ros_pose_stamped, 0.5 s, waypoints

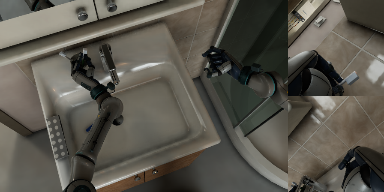R 615 -174 1070, 27 95 -16, 94 -30 -18, 27, tips 16 16 107, 16 80 106, 7 36 86, -9 31 79, -18 32 70. L 811 213 1003, 96 -28 -3, -28 -93 -24, 0, tips 14 -40 122, 23 -55 121, 5 -55 122, -8 -29 64, -17 -31 56. Camera 231 169 1950, 35 -12 -93, -32 -95 0
right_pose: {position: {x: 0.6153, y: -0.1745, z: 1.0696}, orientation: {x: -0.649, y: -0.402, z: -0.477, w: 0.436}}
right_gripper: {position: 0.0270}
right_thumb: {thumb_x: 0.0160, thumb_y: 0.0157, thumb_z: 0.1070}
right_index: {index_x: 0.0162, index_y: 0.0795, index_z: 0.1063}
right_middle: {middle_x: 0.0067, middle_y: 0.0358, middle_z: 0.0862}
right_ring: {ring_x: -0.0087, ring_y: 0.0312, ring_z: 0.0785}
right_little: {little_x: -0.0180, little_y: 0.0323, little_z: 0.0699}
left_pose: {position: {x: 0.8114, y: 0.2129, z: 1.0033}, orientation: {x: 0.692, y: -0.186, z: 0.697, w: 0.014}}
left_gripper: {position: 0.0002}
left_thumb: {thumb_x: 0.0142, thumb_y: -0.0399, thumb_z: 0.1218}
left_index: {index_x: 0.0229, index_y: -0.0552, index_z: 0.1213}
left_middle: {middle_x: 0.0053, middle_y: -0.0550, middle_z: 0.1224}
left_ring: {ring_x: -0.0081, ring_y: -0.0287, ring_z: 0.0640}
left_little: {little_x: -0.0171, little_y: -0.0310, little_z: 0.0565}

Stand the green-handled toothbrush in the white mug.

right_pose: {position: {x: 0.6152, y: -0.1747, z: 1.0696}, orientation: {x: -0.649, y: -0.402, z: -0.478, w: 0.436}}
right_gripper: {position: 0.0268}
right_thumb: {thumb_x: 0.0160, thumb_y: 0.0161, thumb_z: 0.1071}
right_index: {index_x: 0.0160, index_y: 0.0791, index_z: 0.1059}
right_middle: {middle_x: 0.0066, middle_y: 0.0359, middle_z: 0.0863}
right_ring: {ring_x: -0.0087, ring_y: 0.0311, ring_z: 0.0781}
right_little: {little_x: -0.0178, little_y: 0.0325, little_z: 0.0705}
left_pose: {position: {x: 0.8125, y: 0.2156, z: 0.9908}, orientation: {x: 0.695, y: -0.185, z: 0.695, w: 0.015}}
left_gripper: {position: 0.0004}
left_thumb: {thumb_x: 0.0148, thumb_y: -0.0539, thumb_z: 0.1158}
left_index: {index_x: 0.0219, index_y: -0.0494, index_z: 0.1196}
left_middle: {middle_x: 0.0056, middle_y: -0.0481, middle_z: 0.1194}
left_ring: {ring_x: -0.0087, ring_y: -0.0291, ring_z: 0.0623}
left_little: {little_x: -0.0163, little_y: -0.0310, little_z: 0.0574}
